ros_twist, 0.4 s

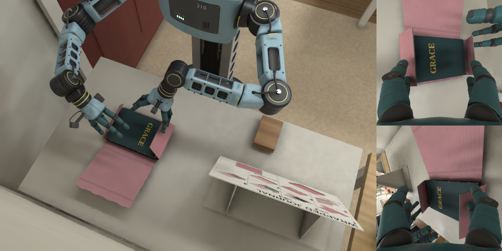R 586 -80 119, 10 65 -75, -1 -76 -65, 112, tips 19 -66 131, 19 66 131, -19 66 131, -19 -66 131. L 485 8 108, 45 -31 -84, -2 -94 34, 112, tips 19 66 131, 19 -66 131, -19 -66 131, -19 66 131. Base. Camera 852 379 1155, -35 -20 -92, -45 89 -3

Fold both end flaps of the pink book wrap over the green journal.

right_twist: {linear: {x: -0.004, y: 0.086, z: -0.087}, angular: {x: -0.66, y: 0.04, z: 0.04}}
right_gripper: {position: 0.112}
right_thumb: {thumb_x: 0.000, thumb_y: 0.000, thumb_z: 0.000}
right_index: {index_x: 0.000, index_y: 0.000, index_z: 0.000}
right_middle: {middle_x: 0.000, middle_y: -0.003, middle_z: 0.000}
right_ring: {ring_x: 0.000, ring_y: 0.000, ring_z: 0.000}
left_twist: {linear: {x: 0.001, y: -0.073, z: -0.081}, angular: {x: 0.53, y: -0.33, z: 0.17}}
left_gripper: {position: 0.112}
left_thumb: {thumb_x: 0.000, thumb_y: 0.000, thumb_z: 0.000}
left_index: {index_x: 0.000, index_y: 0.000, index_z: 0.000}
left_middle: {middle_x: 0.000, middle_y: 0.002, middle_z: 0.001}
left_ring: {ring_x: 0.000, ring_y: 0.000, ring_z: 0.000}
cmd_vel: {linear: {x: 0.000, y: 0.000}, angular: {z: 0.000}}
